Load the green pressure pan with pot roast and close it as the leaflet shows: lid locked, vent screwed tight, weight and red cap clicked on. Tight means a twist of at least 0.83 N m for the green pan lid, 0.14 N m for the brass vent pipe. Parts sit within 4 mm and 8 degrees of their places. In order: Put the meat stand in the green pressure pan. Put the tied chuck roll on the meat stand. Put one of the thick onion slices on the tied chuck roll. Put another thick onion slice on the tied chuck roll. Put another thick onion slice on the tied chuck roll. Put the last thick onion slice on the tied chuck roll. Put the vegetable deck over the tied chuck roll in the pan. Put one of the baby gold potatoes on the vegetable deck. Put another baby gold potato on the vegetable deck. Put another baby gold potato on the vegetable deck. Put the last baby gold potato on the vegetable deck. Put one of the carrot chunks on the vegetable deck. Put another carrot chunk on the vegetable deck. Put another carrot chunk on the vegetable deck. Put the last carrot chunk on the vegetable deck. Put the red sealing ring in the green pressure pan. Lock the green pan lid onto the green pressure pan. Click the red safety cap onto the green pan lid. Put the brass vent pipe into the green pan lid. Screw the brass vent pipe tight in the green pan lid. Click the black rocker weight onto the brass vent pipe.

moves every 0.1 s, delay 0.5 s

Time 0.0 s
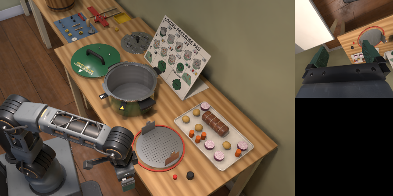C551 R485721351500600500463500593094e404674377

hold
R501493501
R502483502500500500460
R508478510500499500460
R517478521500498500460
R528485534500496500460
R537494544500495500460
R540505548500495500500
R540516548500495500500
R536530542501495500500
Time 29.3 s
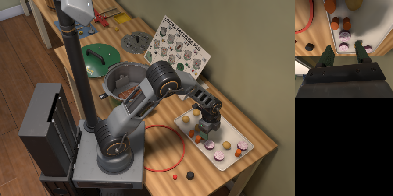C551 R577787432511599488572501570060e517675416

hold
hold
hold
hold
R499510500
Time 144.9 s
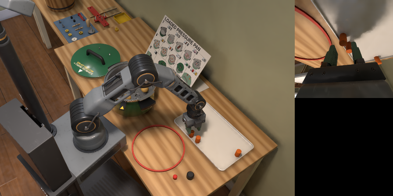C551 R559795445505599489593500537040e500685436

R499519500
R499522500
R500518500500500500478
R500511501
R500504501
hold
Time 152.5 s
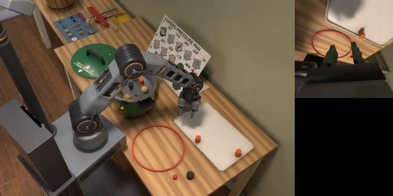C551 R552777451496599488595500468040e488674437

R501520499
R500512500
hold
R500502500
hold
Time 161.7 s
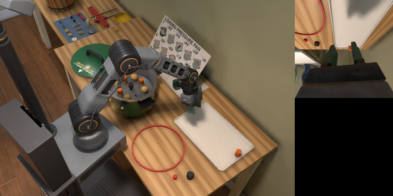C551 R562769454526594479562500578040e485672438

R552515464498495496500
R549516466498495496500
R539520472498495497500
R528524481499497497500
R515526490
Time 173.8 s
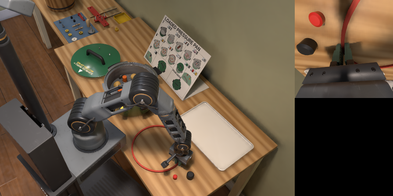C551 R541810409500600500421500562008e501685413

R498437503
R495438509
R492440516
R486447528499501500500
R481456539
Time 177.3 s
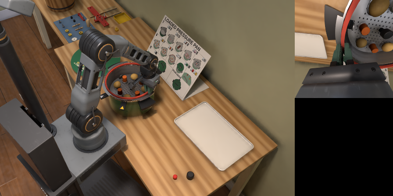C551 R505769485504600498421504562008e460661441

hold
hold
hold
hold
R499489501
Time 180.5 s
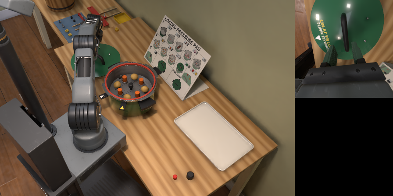C551 R421779580484598511559501581042e435706493

hold
R500501500
hold
hold
hold
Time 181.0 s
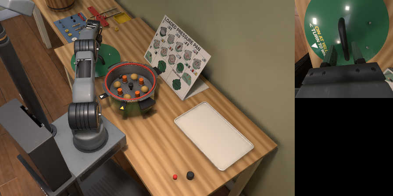C551 R420788582484598512561500579042e434712495

R501511500500501500500
R502522500
R502526500
R501522500
R500513500
hold
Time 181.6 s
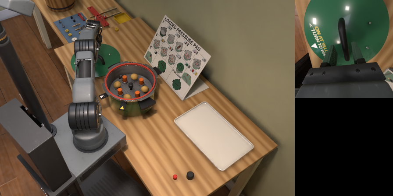C551 R420788582484598513561500579042e434712495

hold
R500499500500500500460
R500500500500500500460
R500501500500500500460
hold
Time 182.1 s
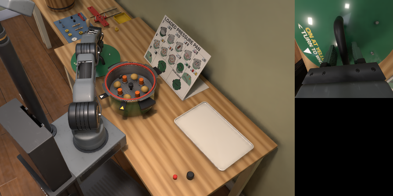C551 R420799582484598513562500579042e434719497

R500500500500500500460
hold
hold
hold
hold
hold
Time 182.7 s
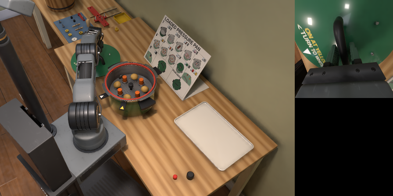C551 R420800582484598513562500579027e434719497

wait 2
R500490500
R500478500
R500457500
R500440499
R501433499
R502433497
R507436490501498500500
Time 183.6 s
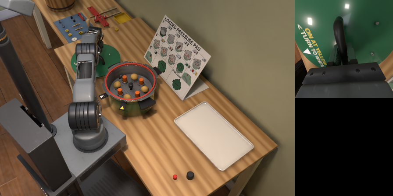C551 R420799582484598512562500579020e434718497

R513437483501497500500
R521445472500495500500
R528455464500494500500
R534469457500493500500
R536479452500492500500
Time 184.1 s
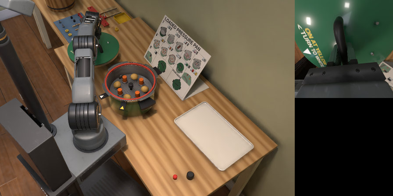C551 R420772581484598512562500579020e435704492

R538489449500492500500
R539495449499492500500
R539499449499492500500
R539500449499492500500
R540500448500492500500
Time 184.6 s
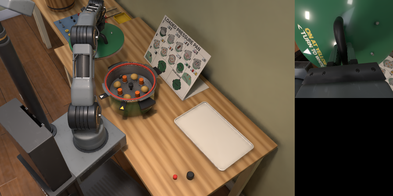C551 R432747566483598512553500585020e440680477

R540500449500492499500
R539502449499492499500
R537503450499492500500
R535504454500492500500
R531506459500493500500
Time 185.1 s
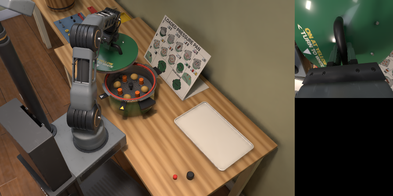C551 R453746539481598508539500592020e447665458

R522510471499496500500
R513513483499498500500
R505511493
R502507498
hold
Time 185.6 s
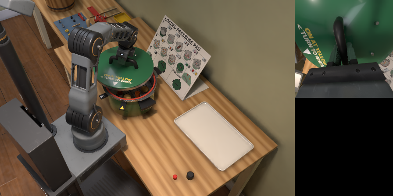C551 R473748513480598506524499597020e451659443

hold
R500497499
hold
hold
hold
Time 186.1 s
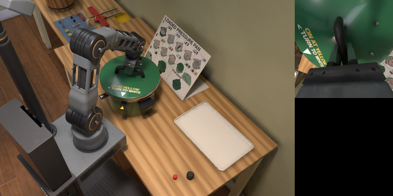C551 R479755505479598504520500598020e453659442

R500501500
R500506500
R500509500500499500500
R501508500
R501507500
R501507500
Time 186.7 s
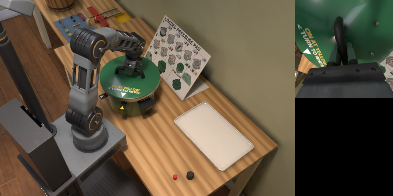C551 R479755504479598504520500598020e453659442

R500506499
R500505499
hold
hold
R500503500500508500500
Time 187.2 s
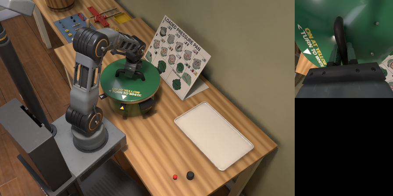C551 R479761505479598504519500598020e455661445

R500503500500516500500
R500503500500520500500
R500503500500520500500
R500503500500520500500
R500503500500520500500
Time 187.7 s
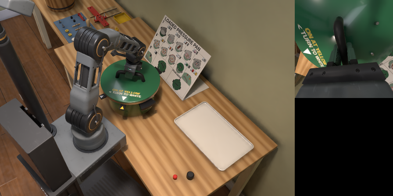C551 R479762505479598504519500598020e455661446

R500503500500521500500
R500503500500522500500
R500503500500522500500
R500503500500521500500
R500503500500519500500
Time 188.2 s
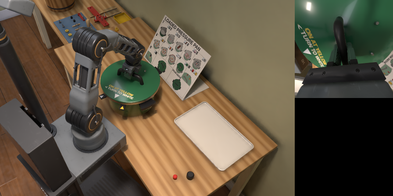C551 R480763505482598511551500586020e454660444

R500503500500516500500
R500503500500510500500
hold
hold
R500506500500505501521
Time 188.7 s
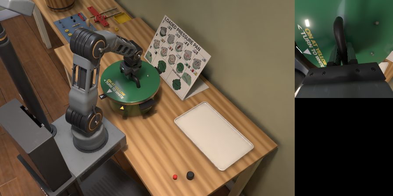C551 R480763505487598516579500561020e453659442

hold
hold
hold
hold
hold
R500498499
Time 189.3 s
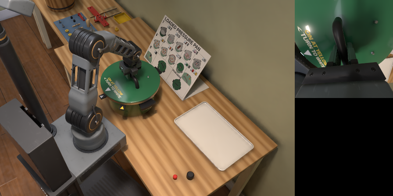C551 R480763505490598518585499553021e452659441

R500489500
R501478499500500500494
R503470493499498499500
R507467483499495499500
R515477466498488499504
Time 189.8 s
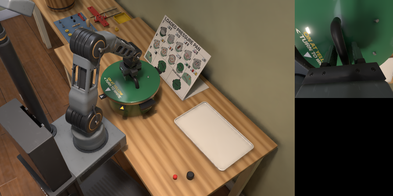C551 R480764505490598518587500550042e453659442

R523490451498483499500
R527498444497480499500
R528500441497479498500
R528501440497478497500
R528501440497478497500
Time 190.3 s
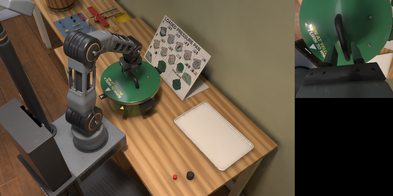C551 R481752502490598518585499552036e449657434

R528504440497479497500
R528508441498479497500
R527518442498479497500
R525527444498480497500
R526533446498481497500
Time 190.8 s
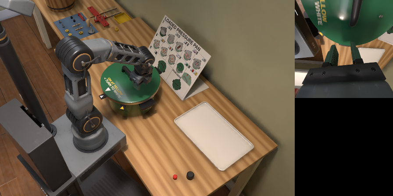C551 R495750473488599510561499579036e445655424

R526534447498482497500
R526534447499482497500
R525534447499481497500
R525534448499481496500
R525534448499481496500
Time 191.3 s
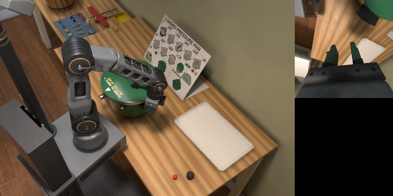C551 R510756442491599504528499596036e449656423

R525534449499481497500
R525534450500482497500
R521535457500485497500
R515536467500488498500
R508534481499493498500
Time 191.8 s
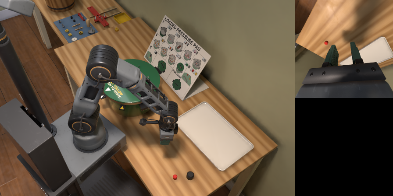C551 R524774414495600501494499600036e470661418

R503529493
R501520499
R500512500500500500500
R500506500
hold
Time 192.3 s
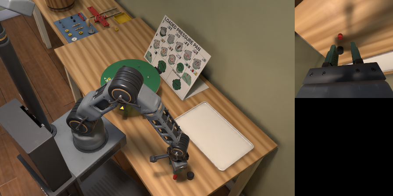C551 R535792391499600501465499594036e488674405

hold
hold
hold
R499508501
R498516501
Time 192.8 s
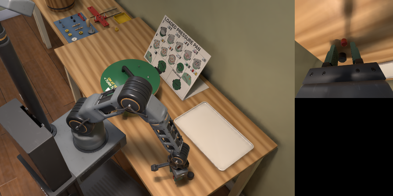C551 R536802389500600500463500593036e494680402

R499518501
R500514500
R500508500
hold
hold
R500500500500499500464
